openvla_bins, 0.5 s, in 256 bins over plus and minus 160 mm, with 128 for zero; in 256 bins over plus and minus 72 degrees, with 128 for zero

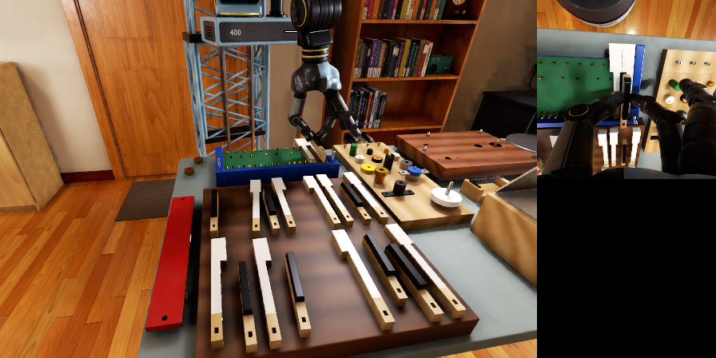R 121 -122 747, 8 85 52, 98 -15 10, 5, tips 0 -15 175, 30 94 176, 0 13 177, -30 103 173. Camera 337, 1 -86 -51

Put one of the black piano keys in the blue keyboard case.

125 132 129 129 126 128 0 128 128 128 128 128 128 128 128 128 128 128 128
